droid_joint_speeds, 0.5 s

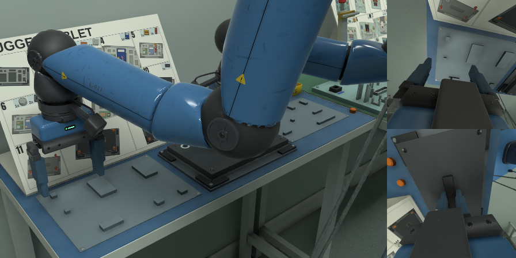R joints -32 7 90 0 -97 122, 425 -5 41, 1 0 -100, -100 0 -1, 22. L joints 19 7 95 0 -102 -20, 457 349 67, 0 0 -100, -1 -100 0, 94. Torso joints 750. Base. Camera -173 591 487, 69 -57 -45, -64 -77 0

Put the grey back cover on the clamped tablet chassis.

[0.00, 0.00, -0.01, 0.00, 0.01, 0.00, 0.61, 0.00, 0.00, -0.01, 0.00, 0.00, 0.00, 0.00, 0.000, 0.000, 0.000, 0.000]
